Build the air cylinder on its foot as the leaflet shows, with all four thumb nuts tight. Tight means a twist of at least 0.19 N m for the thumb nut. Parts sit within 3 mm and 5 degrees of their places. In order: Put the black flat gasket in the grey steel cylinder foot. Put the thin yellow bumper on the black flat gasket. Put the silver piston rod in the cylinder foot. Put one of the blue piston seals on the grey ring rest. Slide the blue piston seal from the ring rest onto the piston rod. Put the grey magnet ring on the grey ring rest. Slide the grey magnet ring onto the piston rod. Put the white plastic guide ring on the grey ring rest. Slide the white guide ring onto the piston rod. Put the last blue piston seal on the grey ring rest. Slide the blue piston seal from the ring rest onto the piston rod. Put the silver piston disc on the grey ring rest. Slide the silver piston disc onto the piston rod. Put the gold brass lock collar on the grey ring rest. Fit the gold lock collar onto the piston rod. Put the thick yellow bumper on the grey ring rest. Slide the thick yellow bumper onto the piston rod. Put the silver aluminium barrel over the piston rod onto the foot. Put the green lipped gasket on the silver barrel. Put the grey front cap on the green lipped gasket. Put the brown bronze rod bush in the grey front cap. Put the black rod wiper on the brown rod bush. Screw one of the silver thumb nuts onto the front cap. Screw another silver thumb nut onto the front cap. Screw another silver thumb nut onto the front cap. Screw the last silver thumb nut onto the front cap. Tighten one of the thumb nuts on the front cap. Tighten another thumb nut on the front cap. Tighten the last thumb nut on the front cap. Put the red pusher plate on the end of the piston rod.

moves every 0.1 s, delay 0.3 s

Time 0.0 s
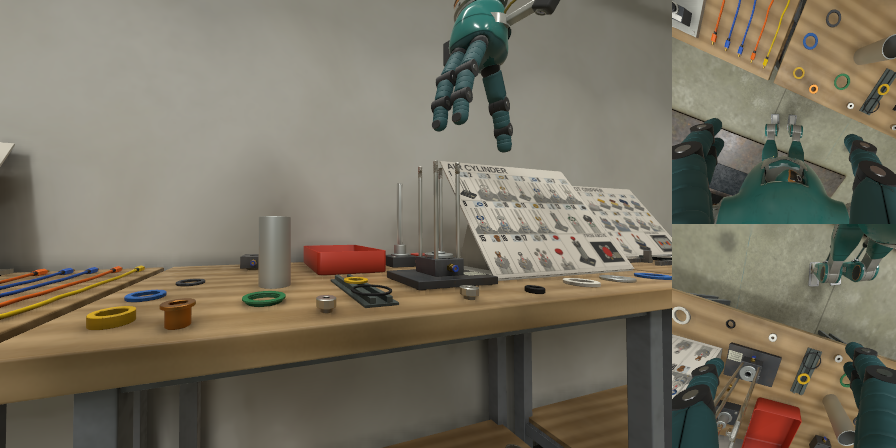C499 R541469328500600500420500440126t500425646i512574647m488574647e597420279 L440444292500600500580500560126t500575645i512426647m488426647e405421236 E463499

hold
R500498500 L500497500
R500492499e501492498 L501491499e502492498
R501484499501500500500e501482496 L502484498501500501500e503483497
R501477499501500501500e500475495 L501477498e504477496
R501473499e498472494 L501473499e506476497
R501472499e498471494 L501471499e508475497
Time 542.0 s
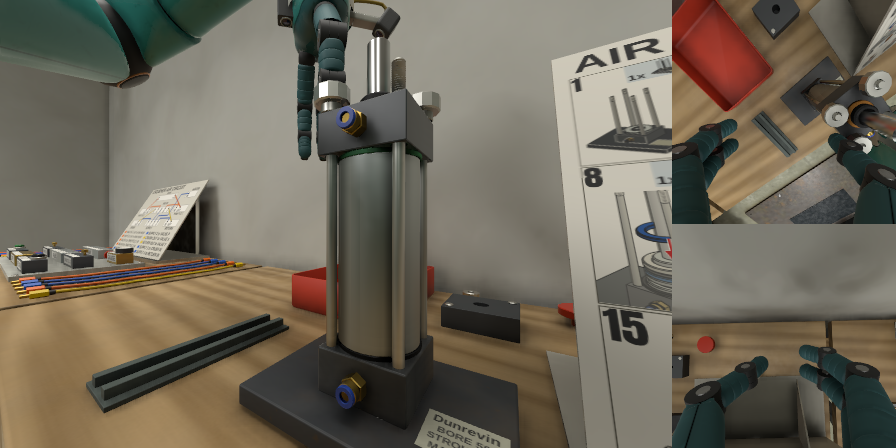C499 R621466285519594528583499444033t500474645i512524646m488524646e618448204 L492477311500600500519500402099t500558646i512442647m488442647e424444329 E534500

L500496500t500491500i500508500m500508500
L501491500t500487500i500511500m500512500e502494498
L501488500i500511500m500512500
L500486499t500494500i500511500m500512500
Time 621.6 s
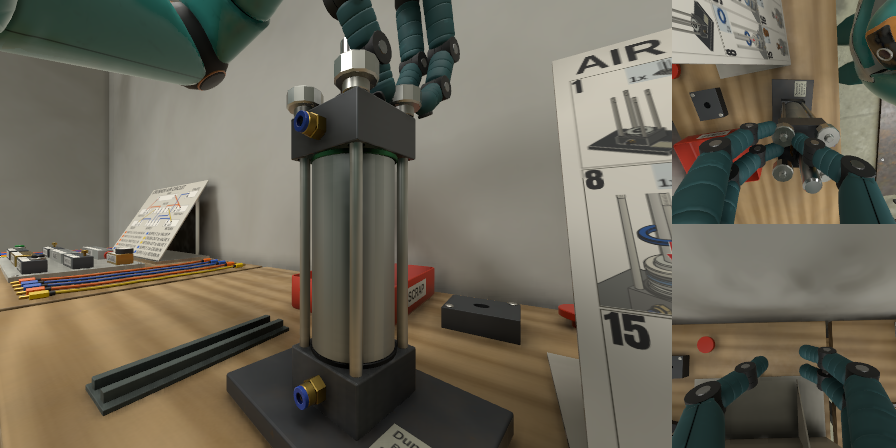C500 R621466285519594528583499444033t500474645i512524646m488524646e618448204 L506478292500600500425500434011t500516643i512484646m488493644e448443332 E534500

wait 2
Lt500480491m500505498
L501500499t500490496i500512496m500502499
L503499497t500501500i500500501m500499500e501496499
Lt500502500i500499500m500498500e500494498
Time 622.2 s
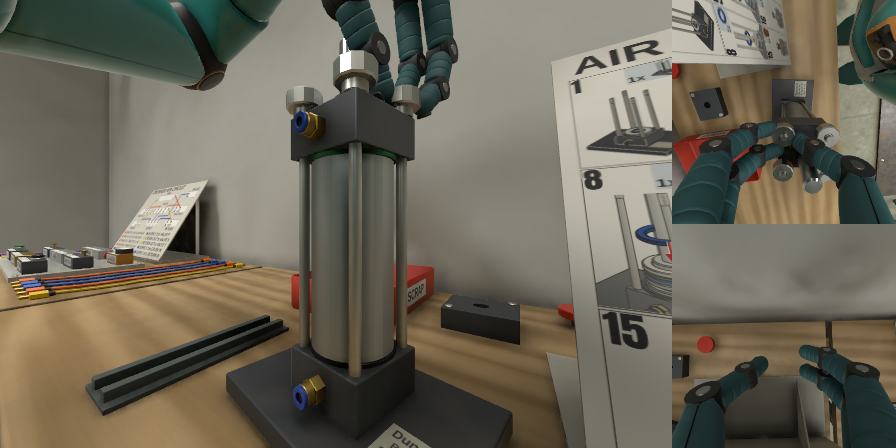C499 R621466285519594528583499444033t500474645i512524646m488524646e618448204 L506478292500600500425500434010t500516643i512484646m488493644e448443332 E534500

Lt500502500i500498500m500498500
L502499497499500499500
hold
L503499497500488500500e497492497
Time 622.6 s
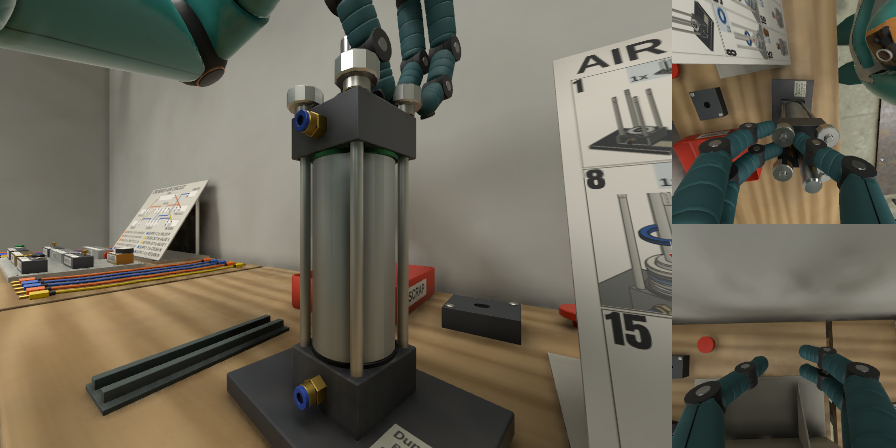C500 R621466285520594528583499444033t500474645i512524646m488524646e618448204 L506478291500600500425500434015t500518644i512482647m488491644e448442331 E534500

L503499497500468500500
L503499497500455500500e493486494
L503500498500451500500m500501499
L502500498500451500500t500499499
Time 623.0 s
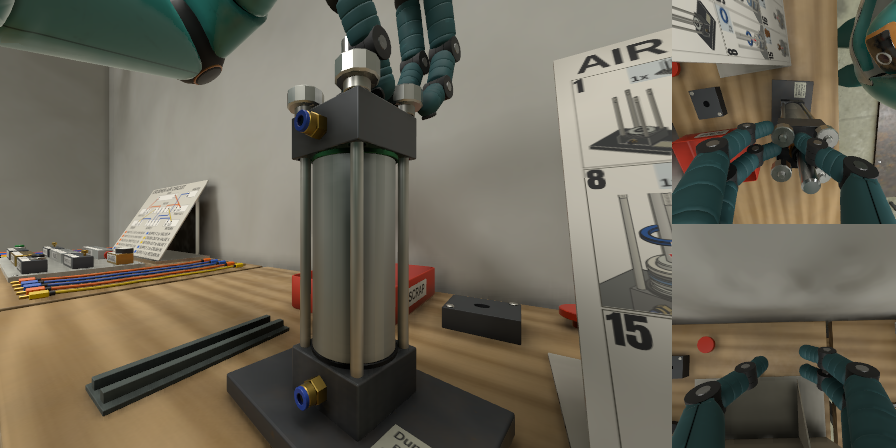C500 R621466285520594527583499444033t500474645i512524646m488524646e618448204 L506478291500600500435500424017t500519644i512481647m488490644e446439330 E534500

L501500498500451500500m500504498e493488494
L501500499500463499500m500506498
L500500499500482499500m500509497
Lt500499500m500510497
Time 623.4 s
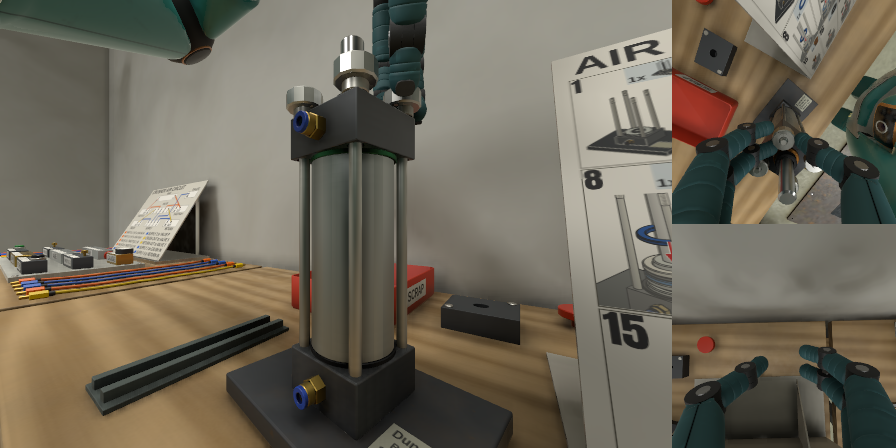C500 R621466285519594528583499444033t500474645i512524646m488524646e618448204 L507478291500600500501500400020t500520644i512481647m488485646e444434328 E534500

Lm500510496
Lt500502502i500501500m500504499
L501499499t500505502i500505500m500498501
hold
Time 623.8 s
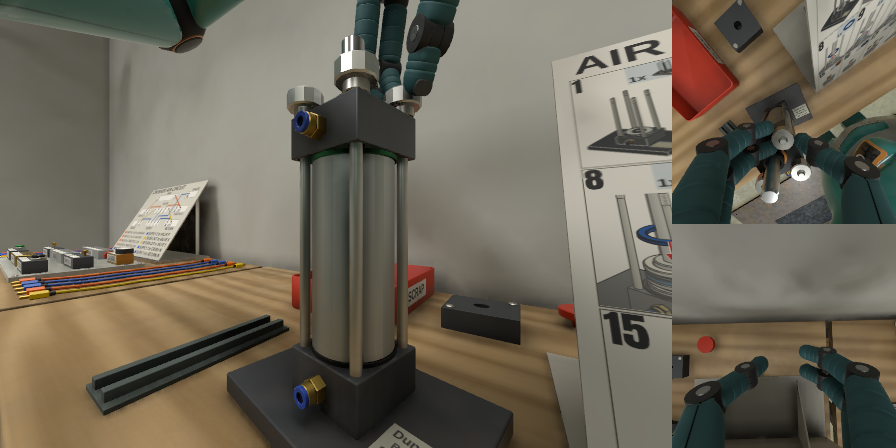C500 R621466285519594528583499444033t500474645i512524646m488524646e618448204 L507478291500600500525500403019t500519643i512481647m488486645e443433327 E534500

Li500506500m500498501
Lt500494499i500504498m500504499
Lt500484495i500511495m500511496
Lt500476490i500518492m500518493
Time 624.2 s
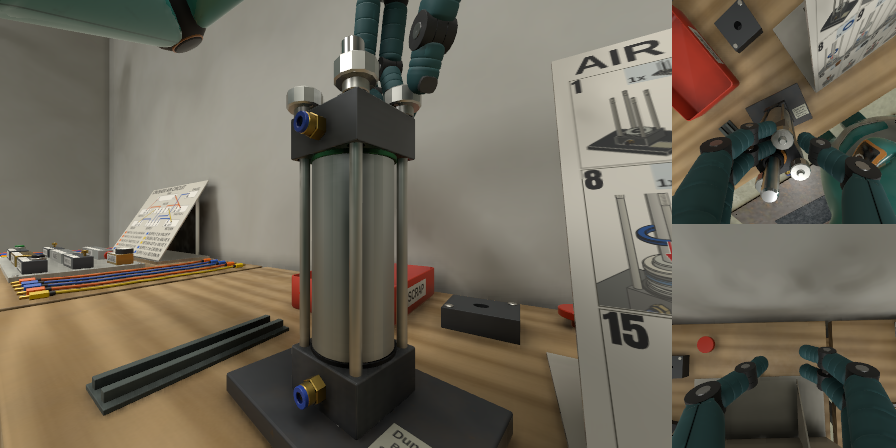C499 R621466285519594528583499444033t500474645i512524646m488524646e618448204 L507477291500600500525500403023t500524645i512484647m488484646e443433327 E534500

L501500499500507500500t500479490i500518492m500518492
L501500500500516500500t500479490i500519491m500519492
L501500500500523500500t500480491
L500499500500525500500
